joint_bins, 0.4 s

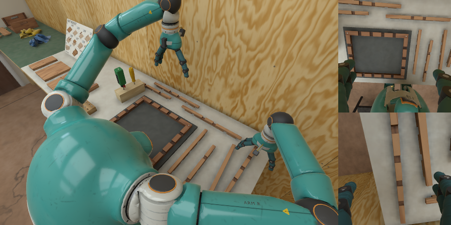R joints 75 82 -63 98 95 -83 -52, 475 -364 108, 0 4 -100, 8 100 4, 126, tips 0 -75 146, 12 74 147, -12 74 147. L joints 120 44 -58 82 -69 115 -17, 435 60 402, 0 0 -100, 0 -100 0, 126, tips 0 75 145, 12 -74 147, -12 -74 147. Torso joints 466. Base. Camera -32 -346 794, 50 46 -73, 65 -76 -3

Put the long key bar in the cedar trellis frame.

140 122 114 128 123 129 129 255 128 128 128 128 128 128 128 128 128 129 128 128 128 128 129 129 255 128 128 128 128 128 128 128 128 128 127 128 128 128
